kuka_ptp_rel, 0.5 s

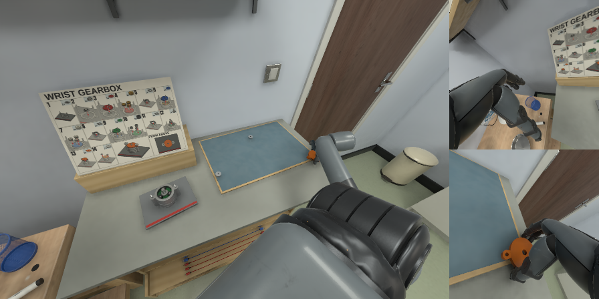R joints -24 33 43 94 26 -62 23, 249 -754 18, 0 -2 -100, 50 -87 2, 75, tips 17 1 123, 28 92 125, 6 93 124, -13 41 66. L joints 89 87 -48 111 -96 103 -115, 480 218 432, 0 0 -100, -92 -40 0, 96, tips 17 13 122, 29 -106 123, 6 -107 125, -18 -107 121. Torso joints 725. Base. Head -38 45. Camera 114 -51 603, 55 -44 -71, -62 -78 0

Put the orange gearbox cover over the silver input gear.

R: PTP_REL {A1 0.02, A2 0.03, A3 -0.02, A4 -0.05, A5 0.01, A6 0.01, A7 0.00}
R: GRIP(49.3)
R: SET_thumb({thumb_x 1.0, thumb_y 21.5, thumb_z -1.5})
R: SET_index({index_x -0.8, index_y -10.3, index_z -0.5})
R: SET_middle({middle_x 0.0, middle_y -9.6, middle_z -1.0})
R: SET_ring({ring_x 0.1, ring_y 0.3, ring_z -2.6})
L: PTP_REL {A1 0.02, A2 -0.06, A3 -0.02, A4 -0.03, A5 -0.03, A6 0.02, A7 0.01}
